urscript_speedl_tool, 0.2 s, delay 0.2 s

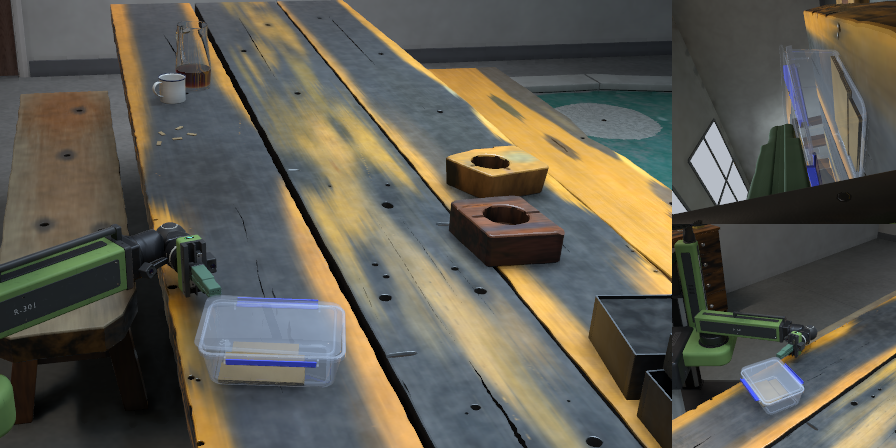R -197 880 1549, 45 -5 -89, 2 100 -4, 0. Camera 969, 2 43 90, 100 -4 0

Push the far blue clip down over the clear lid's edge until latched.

speedl(in_tool([-0.001, -0.013, -0.012, 0.04, 0.00, -0.02]), a=5)
rq_move(255)
